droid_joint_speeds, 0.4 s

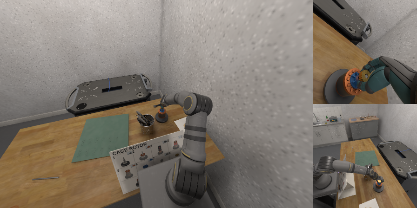R joints 34 47 30 94 -73 20 62, 591 -99 141, -3 1 -100, 96 -27 -3, 18, tips 12 26 103, 20 56 105, 6 57 105. Torso joints 592. Base. Camera 18 134 817, 67 -21 -71, -30 -95 0

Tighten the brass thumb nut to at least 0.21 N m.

[-0.57, 0.49, -0.17, -0.96, 0.68, 1.58, 1.21, 0.92, -0.003, -0.025, 0.009, 0.001, 0.011, 0.004, -0.001, 0.012, 0.004, -0.001, 0.000, 0.000, 0.000]
